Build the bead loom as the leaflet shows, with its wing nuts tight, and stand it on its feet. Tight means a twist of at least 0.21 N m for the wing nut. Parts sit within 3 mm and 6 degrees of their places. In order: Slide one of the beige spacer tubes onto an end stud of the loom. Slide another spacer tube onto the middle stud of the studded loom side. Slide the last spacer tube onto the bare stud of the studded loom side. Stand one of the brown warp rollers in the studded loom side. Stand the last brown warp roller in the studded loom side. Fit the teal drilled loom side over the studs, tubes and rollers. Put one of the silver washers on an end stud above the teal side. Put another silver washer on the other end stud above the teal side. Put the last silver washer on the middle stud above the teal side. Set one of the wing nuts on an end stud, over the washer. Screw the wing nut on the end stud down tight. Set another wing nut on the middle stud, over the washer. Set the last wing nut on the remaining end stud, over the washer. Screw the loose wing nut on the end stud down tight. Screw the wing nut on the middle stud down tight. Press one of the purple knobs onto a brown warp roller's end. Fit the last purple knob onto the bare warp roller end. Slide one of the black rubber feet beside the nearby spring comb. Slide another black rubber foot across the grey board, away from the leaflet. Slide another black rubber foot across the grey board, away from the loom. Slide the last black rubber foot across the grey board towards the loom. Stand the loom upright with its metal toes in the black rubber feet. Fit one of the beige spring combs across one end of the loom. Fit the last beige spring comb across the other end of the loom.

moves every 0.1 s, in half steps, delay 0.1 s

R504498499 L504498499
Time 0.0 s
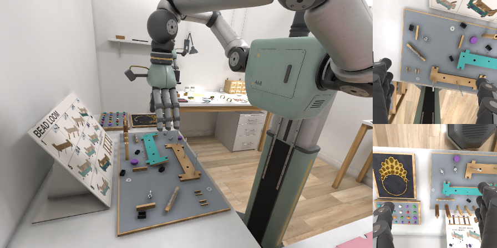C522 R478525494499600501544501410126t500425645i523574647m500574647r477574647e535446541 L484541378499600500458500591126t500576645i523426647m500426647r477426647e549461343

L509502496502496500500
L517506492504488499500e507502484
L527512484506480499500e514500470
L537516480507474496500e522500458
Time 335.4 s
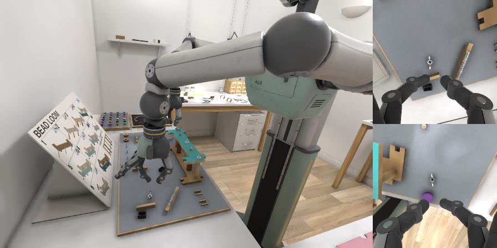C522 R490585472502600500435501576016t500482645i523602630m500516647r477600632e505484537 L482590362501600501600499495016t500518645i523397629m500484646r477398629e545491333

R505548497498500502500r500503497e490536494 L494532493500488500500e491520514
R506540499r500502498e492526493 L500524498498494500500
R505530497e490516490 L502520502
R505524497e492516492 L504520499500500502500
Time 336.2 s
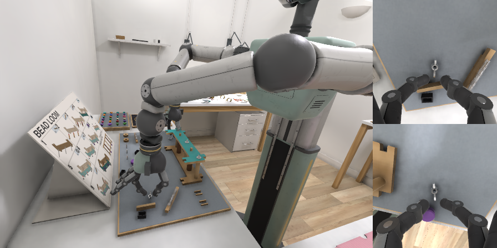C522 R491598471501600499435501576016t500482645i523601630m500516647r477602629e503493536 L480599361500600500600500501016t500518645i523397629m500484646r477397629e544496335

R502498500
hold
R502498498 L502500500
R503504497 L502504500
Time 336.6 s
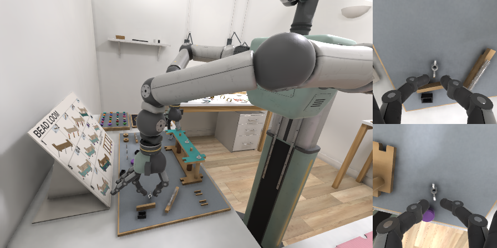C522 R491598471501600499435501576016t500482645i523601630m500516647r477602629e503493536 L481599361500600500600500501016t500518645i523397629m500484646r477397629e544496335

R504508499 L500508500
R504512499 L500514500
R504516499 L502516500
R504516499 L504514499
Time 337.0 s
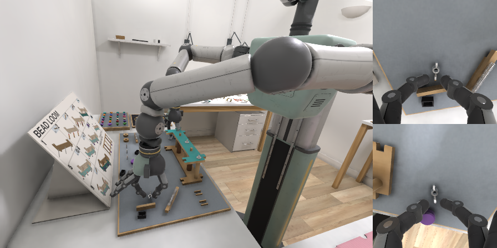C522 R491601470501600499435501576016t500482645i523601630m500516647r477602629e502494535 L480602362500600500600500501016t500518645i523397629m500484646r477397629e543498336

R502510498 L503510497
R502504498e497510497
hold
L504498499
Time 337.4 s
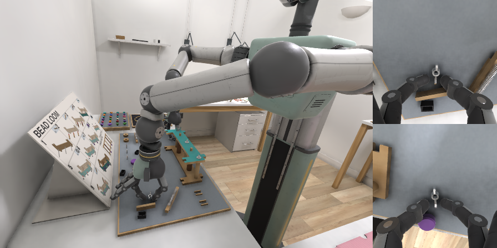C522 R491603470501600499435501576016t500482645i523601630m500516647r477602629e502496535 L480604361500600500600500501016t500518645i523397629m500484646r477397629e543499336

hold
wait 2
Rt500504500m500496500 Lt500496500m500503500
Rt500505500m500495500 Lt500495500m500505500
Rt500505500m500495500 Lt500495500
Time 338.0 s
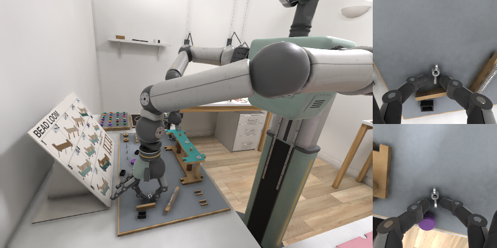C522 R491603470501600499435501576011t500484645i523601630m500513647r477602629e502495535 L480604361500600500600500501012t500515645i523397629m500486647r477397629e543499336

Rt500505500m500495500 Lt500495500m500505500
Rt500505500m500495500 Lt500495500m500505500
Rt500505500m500495500 Lt500495500m500505500
Rt500505500m500495500 Lt500495500m500505500
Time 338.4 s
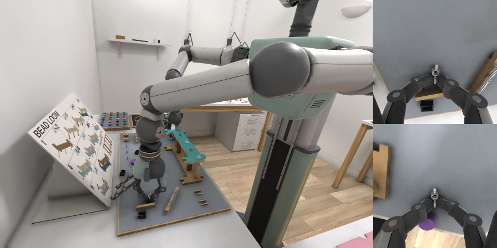C522 R491603470501600499435501576002t500489645i523601630m500509647r477602629e502495535 L480604362500600500600500501002t500511645i523397629m500491647r477397629e543499336

Rt500501499m500497499 Lt500498499m500503499
Rt500505498i500499500m500491496r500498502 Lt500495497i500503502m500509495r500504503
Rt500508495i500496503m500486492r500494505 Lt500491495i500506505m500515492r500506505
Rt500510495i500494505m500484492 Lt500490495i500506505m500515492r500506505
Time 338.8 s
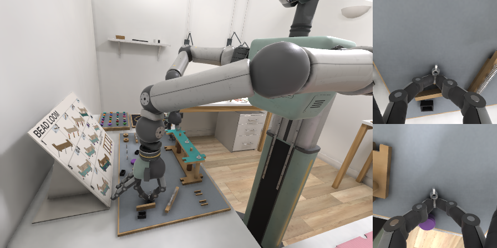C522 R491603470501600499435501576000t500490645i523598633m500507647r477601631e502495535 L480604361500600500600500501000t500509645i523400631m500493646r477400631e543499336

Rt500511495i500494504m500484492r500494505 Li500506505m500515493r500506505
Ri500496503r500494505 Li500506505r500506505
Ri500497502r500493505 Li500507505r500507505
Rr500493505 Li500507504r500507504
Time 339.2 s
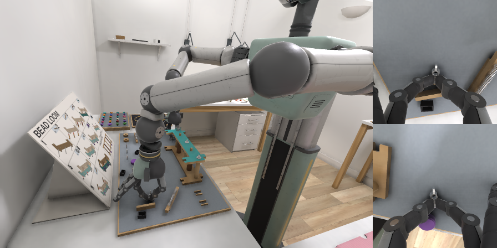C522 R491603470501600499435501576000t500491644i523589640m500506646r477595636e502495535 L480604362500600500600500501000t500509644i523406636m500493646r477406636e543499336

Li500507504r500507504
Ri500501499r500495503 Li500507504r500507504
R502496502 L502496500i500507504r500507504
R502492502 L502492500i500507504r500507504
